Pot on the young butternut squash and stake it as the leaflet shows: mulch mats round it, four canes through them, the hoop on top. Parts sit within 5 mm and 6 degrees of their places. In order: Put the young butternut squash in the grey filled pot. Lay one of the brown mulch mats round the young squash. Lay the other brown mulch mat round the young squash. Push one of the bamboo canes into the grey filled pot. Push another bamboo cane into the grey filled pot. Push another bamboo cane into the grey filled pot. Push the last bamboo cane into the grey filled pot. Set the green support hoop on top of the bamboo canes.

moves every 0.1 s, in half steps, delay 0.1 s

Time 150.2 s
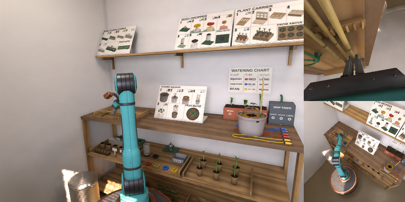C512 R411608658447580529452500412007

R559416461492500483500
R578422450488498477500
R593424441486498474500
R602426434485498471500
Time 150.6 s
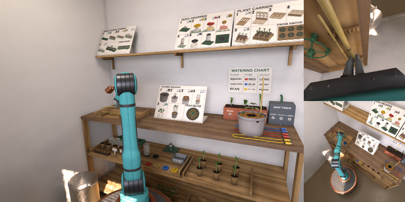C512 R422594652455586525452500412007

R605426429484498468500
R606424427484498468500
R605426429484500468500
R605428429483500470500
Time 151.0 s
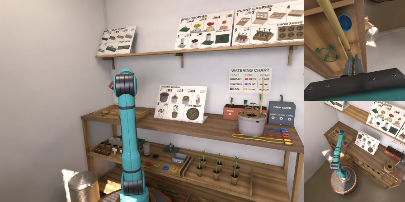C512 R440581640471594516453501412007

R604432426483498470500
R606434425484498468500
R609432424484498468500
R611438425485498471500
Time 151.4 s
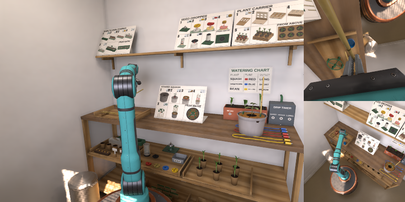C512 R458569628488599507454501411007

R614444429485498471500
R616452434486498472500
R619456440486498472500
R621460441487498475500
